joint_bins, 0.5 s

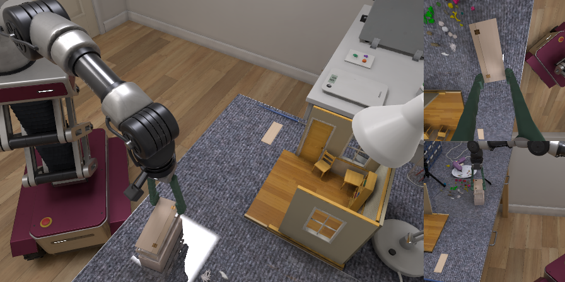R joints -35 73 -3 33 7 75 65, 631 426 123, -4 5 -100, -55 -84 -2, 52. Torso joints 189. Camera 1007 416 746, -65 19 -74, 24 97 4

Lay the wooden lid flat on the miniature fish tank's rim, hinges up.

127 129 127 131 128 122 130 127 128
